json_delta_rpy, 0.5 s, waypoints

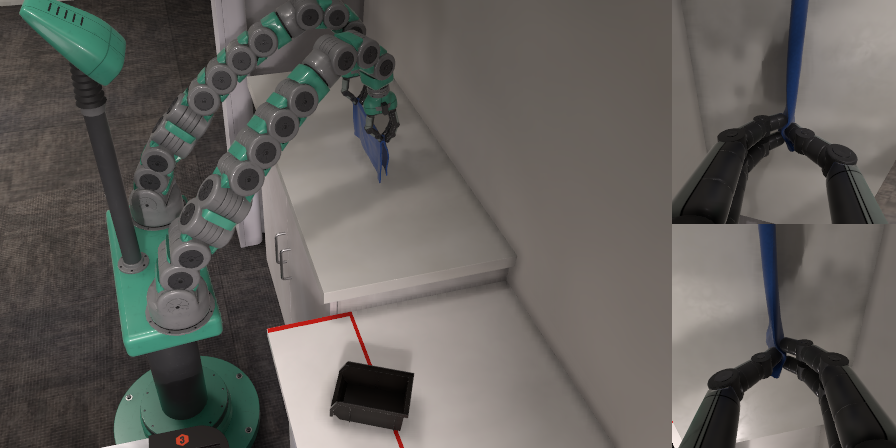R 698 -45 268, 18 0 -98, 98 -2 18, 0, tips 0 -11 146, 12 3 147, -12 4 147. L 701 166 267, 15 0 -99, -99 2 -15, 0, tips 0 9 146, 12 -5 147, -12 -6 147. Camera 32 -1450 1298, 26 70 -66, 94 -33 2

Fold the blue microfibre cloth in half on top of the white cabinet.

{"right": {"position": {"x": -52.9, "y": 1.1, "z": -26.9}, "rotation": {"roll": -0.2, "pitch": -0.4, "yaw": 0.3}, "thumb": {"thumb_x": 0.0, "thumb_y": 33.5, "thumb_z": -21.4}, "index": {"index_x": 0.0, "index_y": -25.5, "index_z": -15.5}, "middle": {"middle_x": 0.0, "middle_y": -25.7, "middle_z": -15.5}}, "left": {"position": {"x": -52.3, "y": 0.4, "z": -26.7}, "rotation": {"roll": 0.1, "pitch": -2.5, "yaw": 0.1}, "thumb": {"thumb_x": 0.0, "thumb_y": -33.8, "thumb_z": -23.4}, "index": {"index_x": 0.0, "index_y": 26.9, "index_z": -15.6}, "middle": {"middle_x": 0.0, "middle_y": 26.4, "middle_z": -16.2}}}
